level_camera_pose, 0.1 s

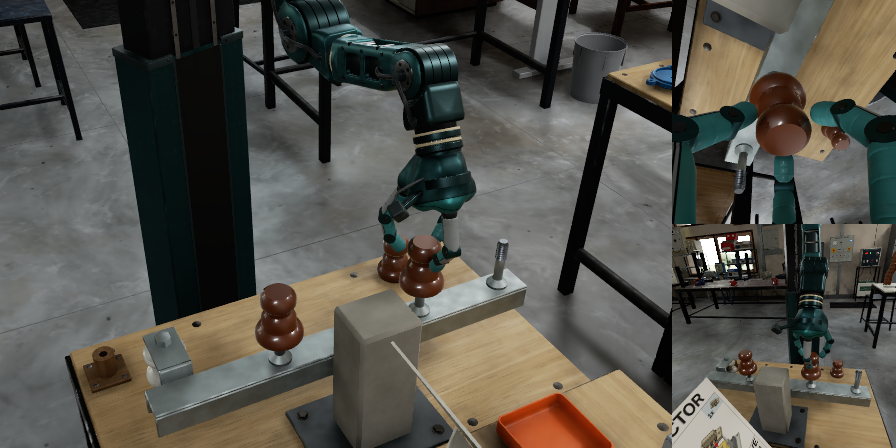R 130 630 872, -5 99 13, -38 -14 92, 51, tips 0 -34 152, 29 17 153, -29 17 153. Base. Camera 878, 1 56 83, 100 -1 0
R533658468495599513462486592051t500500500i500500500m500500500 B500500500

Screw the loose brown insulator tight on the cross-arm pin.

R533658468495599513462486592030t500502500i493496500m507496500
